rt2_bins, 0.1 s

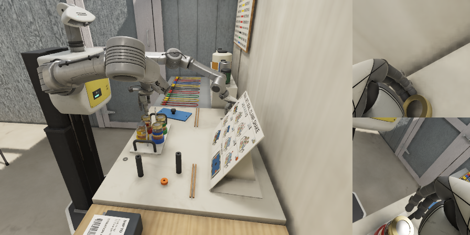R 345 22 153, -1 0 -100, -47 89 0, 55, tips 13 14 133, 28 86 135, 6 83 134, -11 46 62. L 852 280 16, 0 0 -100, -98 -17 0, 50, tips 13 -17 134, 25 -84 136, 6 -82 136, -11 -43 71. Base. Camera 650 -869 583, -13 88 -46, 99 13 -2

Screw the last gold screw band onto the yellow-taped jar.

0 131 112 132 128 127 142 99 128 128 128 128 127 128 128 128 128 128 128 130 128 127 128 128 128 128 152 128 129 128 128 130 128 128 127 128 128 128 128 128 128 128
